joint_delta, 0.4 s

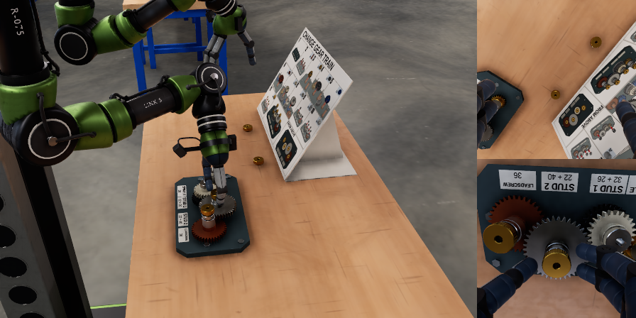R joints -35 -9 101 -38 -109 -71, 355 -108 84, 0 -1 -100, -15 99 -1, 38, tips 0 -28 145, 12 27 146, -12 27 147. L joints -11 -10 131 -26 -89 -144, 420 202 251, 0 0 -100, 85 52 0, 121, tips 0 70 146, 12 -68 147, -12 -68 147. Torso joints 845. Base. Camera 327 -951 698, 8 84 -53, 99 -10 -2

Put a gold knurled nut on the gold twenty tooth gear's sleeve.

R491474584472533362501t500500500i500500500m500500500 L453529421430477639467t500482500i500518500m500518500
